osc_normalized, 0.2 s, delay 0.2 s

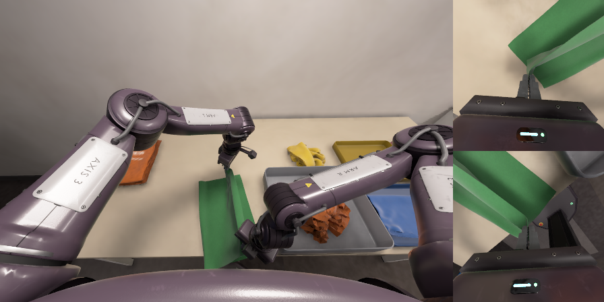R 229 -72 122, 1 23 -97, -63 -75 -19, 2. L 539 -12 122, 1 13 -99, -87 49 6, 2. Base. Head 0 50. Camera 131 -17 722, 64 1 -77, 0 -100 -1

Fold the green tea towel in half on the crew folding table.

[0.011, -0.047, -0.076, -0.009, -0.015, 0.005, 1.00, 0.007, -0.049, -0.079, -0.032, -0.018, -0.005, 1.00, 0.000, 0.000, 0.000, 0.000, 0.000]
